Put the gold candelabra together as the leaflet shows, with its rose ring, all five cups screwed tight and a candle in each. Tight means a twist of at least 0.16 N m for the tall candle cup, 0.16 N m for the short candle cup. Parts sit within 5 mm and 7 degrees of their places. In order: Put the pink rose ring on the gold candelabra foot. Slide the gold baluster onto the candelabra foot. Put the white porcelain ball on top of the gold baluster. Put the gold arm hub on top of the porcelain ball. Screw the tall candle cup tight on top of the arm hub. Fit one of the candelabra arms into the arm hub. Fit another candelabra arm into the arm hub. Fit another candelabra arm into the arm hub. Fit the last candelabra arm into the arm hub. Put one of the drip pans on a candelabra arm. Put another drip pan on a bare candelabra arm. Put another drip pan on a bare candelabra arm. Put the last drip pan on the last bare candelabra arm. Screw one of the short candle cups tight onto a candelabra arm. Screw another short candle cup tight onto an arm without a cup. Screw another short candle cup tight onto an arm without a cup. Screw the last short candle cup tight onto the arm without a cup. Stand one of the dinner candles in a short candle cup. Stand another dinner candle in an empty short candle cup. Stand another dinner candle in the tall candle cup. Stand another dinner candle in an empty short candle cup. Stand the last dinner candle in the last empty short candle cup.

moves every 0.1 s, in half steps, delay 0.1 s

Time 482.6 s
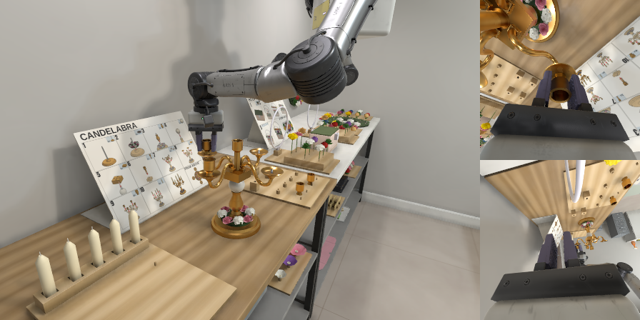C520 R533542579470582451585500448014e627513611 L476563450501600498401501517029e536502397

L500500500502584498500
L500500498500584498500
L502500500500586498500
L502498500500584498500
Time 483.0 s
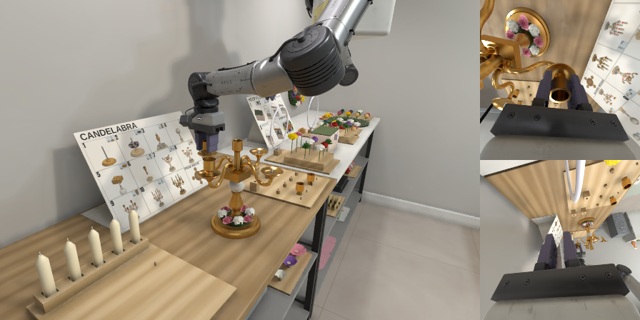C520 R533542579470582451585500448014e627513611 L476563450500600499428501570029e533498395

L502498498500584498500
L500500498500584498500
L500500500500586498500
L500500500500586498500
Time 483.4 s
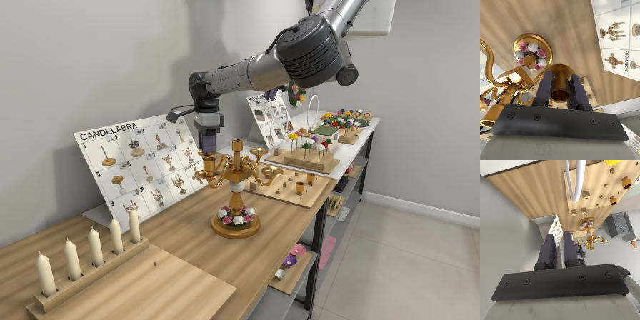C520 R533542579470582451585500448014e627513611 L476563450500600500480500598029e531494394

L500498498500584498500
L500498498500584498500
L500500500500572498500
L500500500500542498500
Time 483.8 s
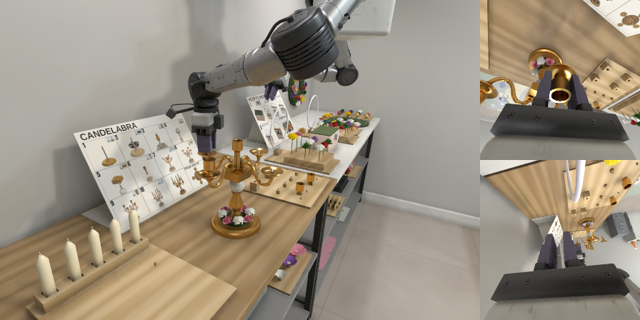C520 R533542579470582451585500448014e627513611 L476563450501600500536500593029e528491393

hold
hold
L500500500500500500517
hold
hold
